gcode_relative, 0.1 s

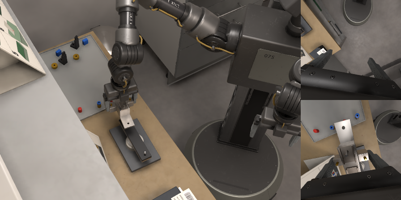R 336 -546 136, -1 -1 -100, -60 80 0, 96. L 457 -21 342, 0 0 -100, 0 100 0, 110. Base. Camera 1225 -267 1502, -56 -11 -82, -25 97 5

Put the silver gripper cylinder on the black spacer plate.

T1 G91 G1 X15.6 Y15.1 Z0.9 A0.0 B0.0 C0.9 S83.8
